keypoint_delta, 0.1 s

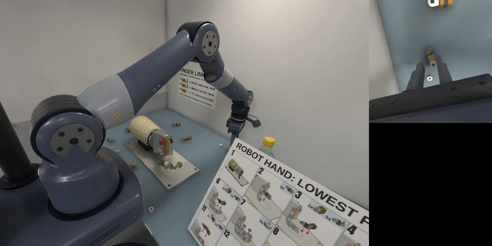R 247 440 665, 0 100 0, -53 1 -85, 27. Base. Camera 500, 1 46 89, 100 -3 0

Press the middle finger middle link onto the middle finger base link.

R499501500501499500501499500 B500500500
